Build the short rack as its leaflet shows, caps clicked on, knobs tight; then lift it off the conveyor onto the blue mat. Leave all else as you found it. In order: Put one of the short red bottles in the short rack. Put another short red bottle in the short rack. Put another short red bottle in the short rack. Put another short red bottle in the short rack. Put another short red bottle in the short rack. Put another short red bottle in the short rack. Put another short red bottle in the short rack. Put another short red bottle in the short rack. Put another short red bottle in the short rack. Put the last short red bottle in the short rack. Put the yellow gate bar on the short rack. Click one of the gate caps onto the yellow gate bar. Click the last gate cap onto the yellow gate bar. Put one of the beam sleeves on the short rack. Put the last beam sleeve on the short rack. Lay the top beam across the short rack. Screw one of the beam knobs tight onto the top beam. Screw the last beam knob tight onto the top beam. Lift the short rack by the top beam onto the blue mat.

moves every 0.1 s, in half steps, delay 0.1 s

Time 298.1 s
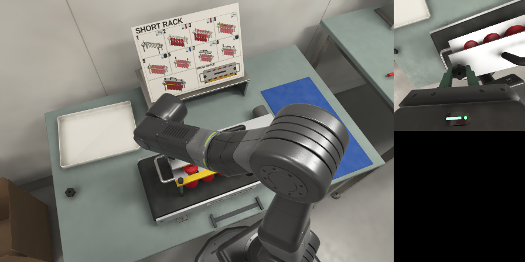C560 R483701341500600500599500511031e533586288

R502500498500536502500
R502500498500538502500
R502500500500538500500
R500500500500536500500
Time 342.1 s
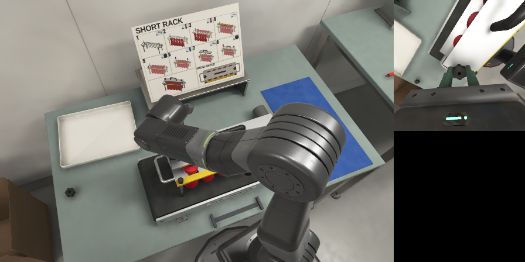C560 R483703341500600500589500454031e533586289

R502498498500510500500
R502498498500520500500
R502498500500532500500
R502498500500542500500
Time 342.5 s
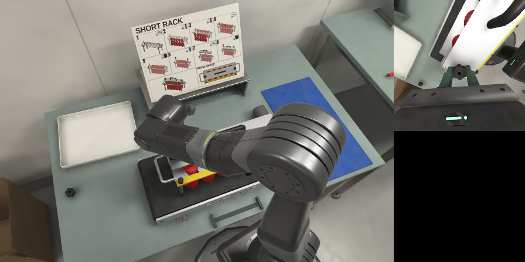C560 R483703341500600500584500445031e533586289

R500498500500544500500
R500500498500544500500
R500498498500546500500
R500498498500544500500
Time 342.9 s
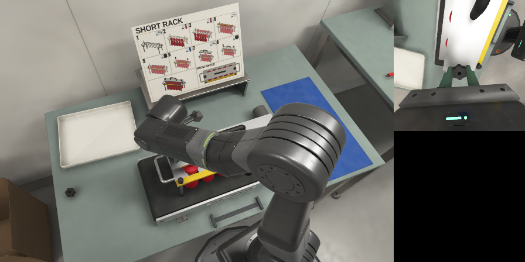C560 R483703341500600500560500420031e533586289

R500498498500536500500
R500498498500526500500
R500498498500514500500
hold
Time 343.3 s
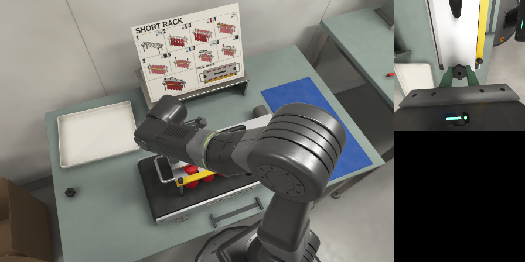C560 R483703341500600500539500408031e533586289

hold
R500498498500508500500
R500498498500520500500
R500498500500532500500
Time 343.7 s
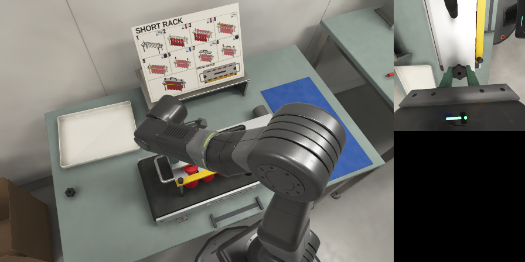C560 R483703341500600500534500406031e533586289

R498498500500540500500
R498498500500544500500
R498498500500546500500
R498498500500546500500
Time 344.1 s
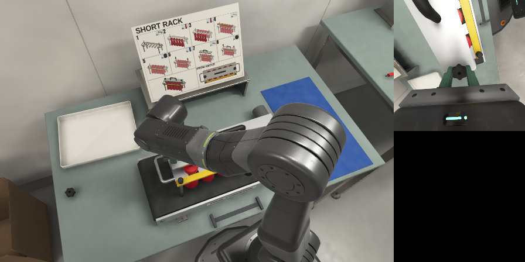C560 R483703341500600500503500400031e533586289

R498498500500544500500
R500496500500536500500
R500496500500524500500
R500496500500512500500
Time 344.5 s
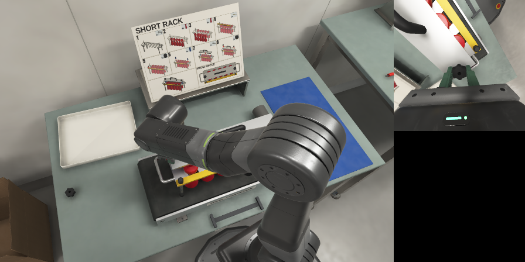C560 R483703341500600500474500403031e533586289

hold
hold
R500496500500510500500
R500496500500520500500
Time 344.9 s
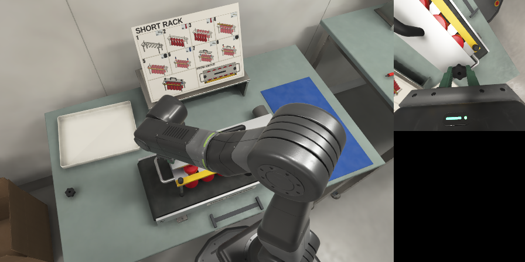C560 R483703341500600500469500405031e533586289

R500496500500532500500
R500496500500540500500
R500496500500544500500
R500496500500546500500
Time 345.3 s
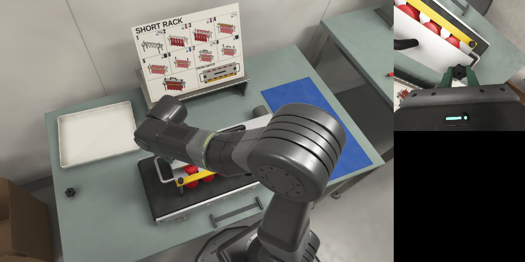C560 R483703341500600500446500416031e533586289

R502496500500546500500
R502496498500544500500
R500496498500536500500
R500496498500526500500
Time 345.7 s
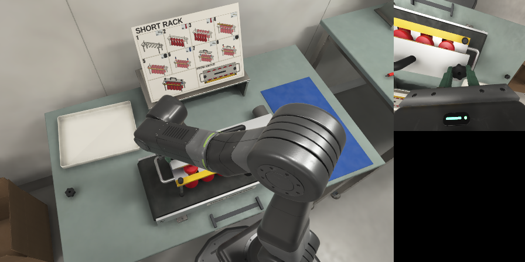C560 R483703341500600500421500439031e533586289

hold
R500496500500504500500
hold
hold
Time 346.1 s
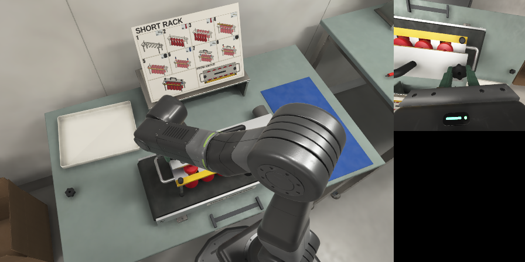C560 R483703341500600500416500446031e533586289

R500496500500510500500
R500496500500520500500
R502498500500532500500
R502498500500540502500
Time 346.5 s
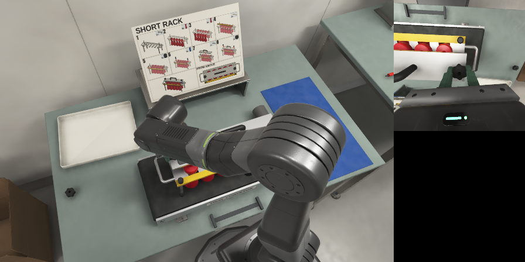C560 R483703341500600500411500455031e533586289

R500498500500544500500
R500498500500546500500
R500498500500546502500
R500498502500544500500
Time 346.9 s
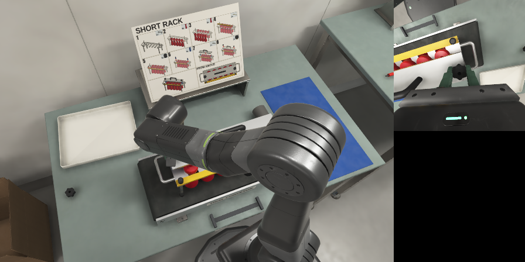C560 R483703341500600500401500488031e533586289

R502498502500536500500
R502498502500526502500
R502498502500514500500
hold
